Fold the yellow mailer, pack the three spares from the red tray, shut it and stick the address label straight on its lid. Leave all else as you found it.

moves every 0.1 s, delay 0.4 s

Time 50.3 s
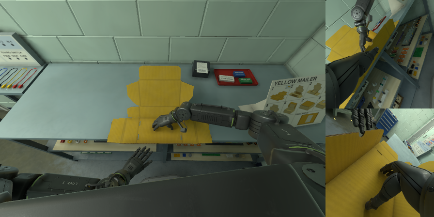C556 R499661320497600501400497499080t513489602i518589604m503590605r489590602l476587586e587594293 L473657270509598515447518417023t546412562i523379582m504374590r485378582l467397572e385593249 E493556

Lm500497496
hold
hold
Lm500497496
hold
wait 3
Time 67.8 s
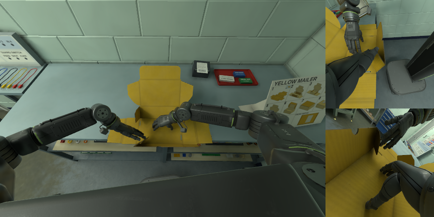C556 R499661320497600501400497499080t513489602i518589604m504589605r489590602l476587586e587594293 L457644294495583444409473469024t546412562i523378580m503374590r485378582l467397572e386582263 E493556

L486496501517493505500
L486499502519493505500i499500500
L486499502519493505500
L486499502519492505500
Rm500494502 L486499502519492505500
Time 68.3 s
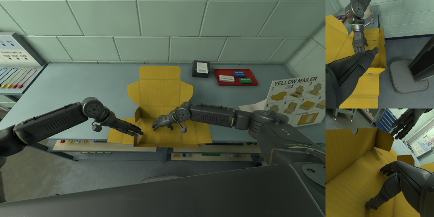C556 R499661320497600501400497499080t513489602i518589604m504589605r489590602l476587586e587594293 L454635295495588453411474461023t546412562i523379581m504374589r485378582l467397572e380576258 E493556

L488499501518493504500
L490499501515494504500
L492499500511496503500
hold
hold
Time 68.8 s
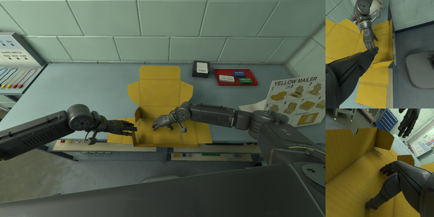C556 R499661320497600501400497498080t513489602i518589604m503590605r489590602l476587586e587594293 L448635297492597479419481445023t546412562i522379581m504374589r485378582l467397572e375572248 E493556

Rm501494501 L500501500501500500500
hold
hold
hold
Rt503504500m501494502
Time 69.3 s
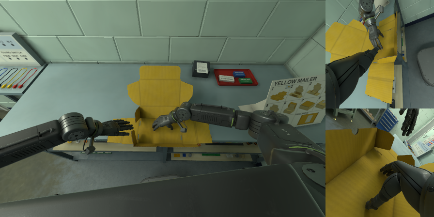C556 R499661320497600501400497498080t513490602i518589604m503590605r489590602l476587586e587594293 L445635297489599491422486439023t546412562i522379581m504374589r485378582l467397572e374570244 E493556

hold
hold
Rt503504501
hold
Rm501493502
hold
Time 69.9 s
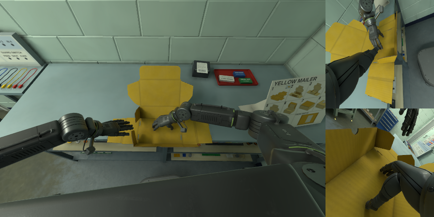C556 R499661320497600501400497498080t513489602i518589604m503590605r489590602l476587586e587594293 L445635297489599492422486439023t546412562i522379581m504374589r485378582l467397572e374570244 E493556

hold
Rt503505501
hold
hold
hold
hold
hold
hold
hold
Rt503504501
hold
hold
hold
hold
Rm501493502
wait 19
Rm501493503
hold
hold
hold
Rm500493501
hold
hold
Rm501494501
